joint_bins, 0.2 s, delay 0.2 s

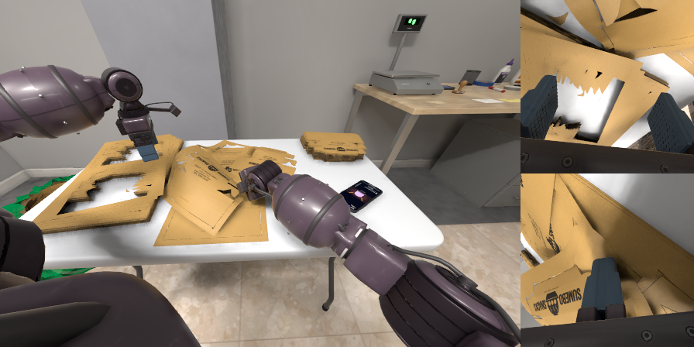R joints 107 -2 -66 64 -133 50 -75, 630 396 17, 20 67 -72, -22 -68 -70, 0. L joints -24 72 69 114 90 -97 -18, 449 617 159, 1 1 -100, -37 -93 -1, 93. Torso joints 63. Camera 332 58 416, 59 54 -61, 68 -74 0

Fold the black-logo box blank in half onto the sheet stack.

128 128 128 128 128 128 128 0 121 102 128 143 121 132 102 253 128
